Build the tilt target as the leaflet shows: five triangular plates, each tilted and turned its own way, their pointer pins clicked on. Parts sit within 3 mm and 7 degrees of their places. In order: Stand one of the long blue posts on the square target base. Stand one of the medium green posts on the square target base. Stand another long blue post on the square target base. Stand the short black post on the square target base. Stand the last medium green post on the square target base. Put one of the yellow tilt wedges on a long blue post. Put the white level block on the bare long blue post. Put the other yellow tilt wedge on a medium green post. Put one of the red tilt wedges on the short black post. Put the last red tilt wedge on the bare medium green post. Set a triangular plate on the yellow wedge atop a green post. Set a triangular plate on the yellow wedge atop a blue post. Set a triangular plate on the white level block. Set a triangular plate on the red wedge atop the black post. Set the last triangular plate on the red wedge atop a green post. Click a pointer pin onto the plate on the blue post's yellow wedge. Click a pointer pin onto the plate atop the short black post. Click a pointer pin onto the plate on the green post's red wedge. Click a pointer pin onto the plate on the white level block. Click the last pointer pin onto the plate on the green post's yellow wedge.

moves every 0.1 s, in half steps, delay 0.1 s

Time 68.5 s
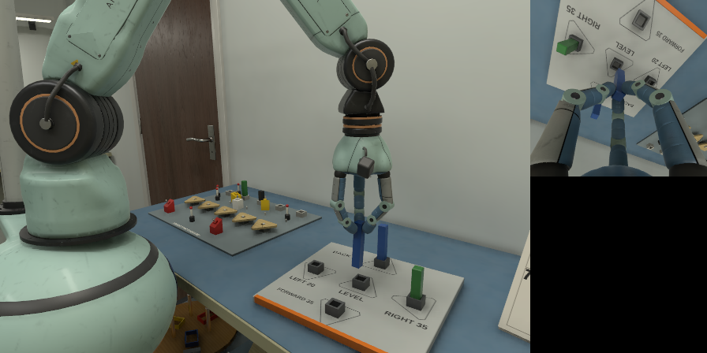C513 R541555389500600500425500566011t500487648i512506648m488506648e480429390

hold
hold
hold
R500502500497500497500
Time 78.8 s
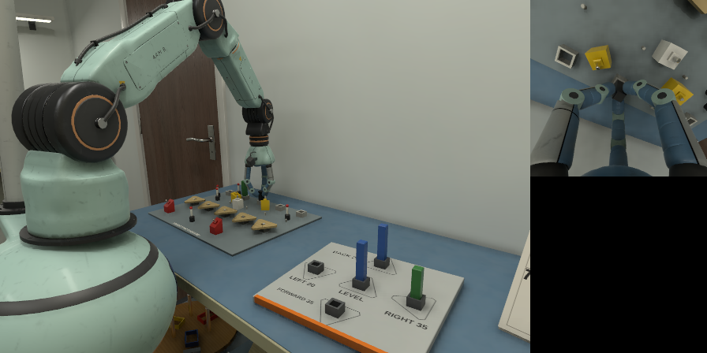C513 R497575516500600500431500572014t500486647i513507648m486507648e467457456

Ri489496496m512496496
Rt500501499i487496495m514496494
Rt500502499i485496493m517496492
Ri483496492m518497491
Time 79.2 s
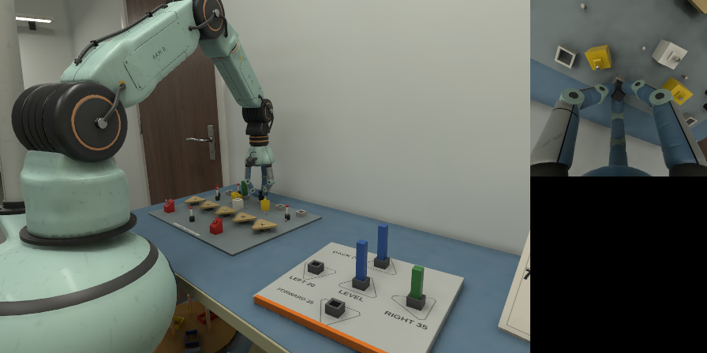C513 R497575516500600500431500572012t500486647i512506648m487506648e467457456

hold
R500498500
R500486500
R501470499
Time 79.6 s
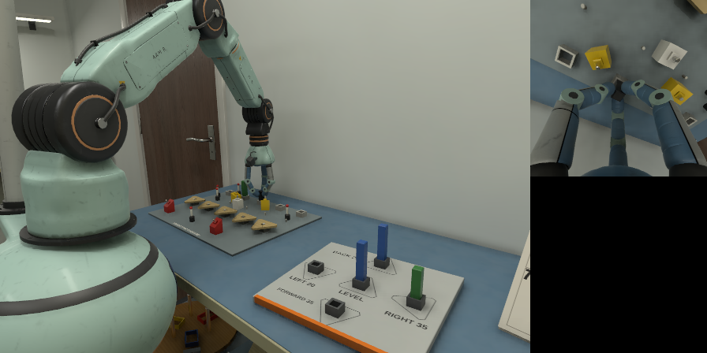C513 R497575516500600500431500572011t500486647i512506648m488506648e467457455

R500450494
R503436486500502500500
R508434463500506500500
R514446438500512500500
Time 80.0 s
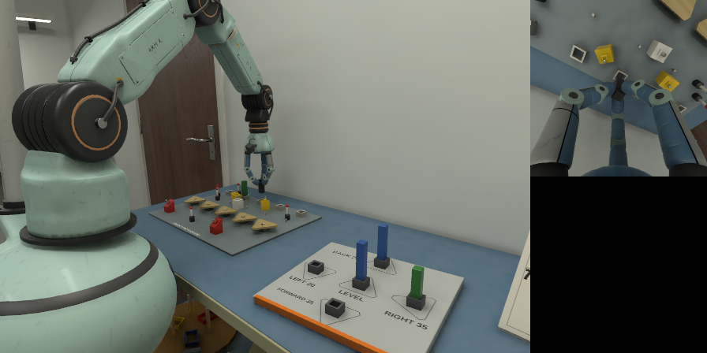C513 R497563513500600500431500573011t500486647i512506648m488506648e465451452

R519464415499520501500
R524480402499528501500
R525492398497532500500
R525500398497534500500
